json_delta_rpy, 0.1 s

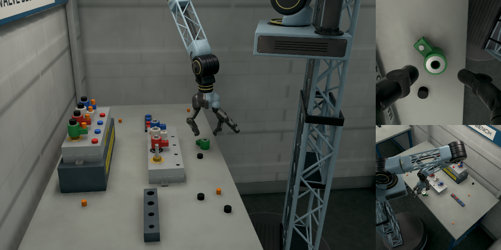R 347 107 82, -4 -1 -100, -97 -23 4, 54, tips 0 -40 176, 30 122 160, 0 38 178, -30 124 157. Base. Camera 123 1445 684, 20 -90 -39, -97 -22 1

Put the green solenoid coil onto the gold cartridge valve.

{"arm": {"position": {"x": -0.2, "y": -0.1, "z": -0.5}, "rotation": {"roll": 0.2, "pitch": -0.1, "yaw": 0.2}}}
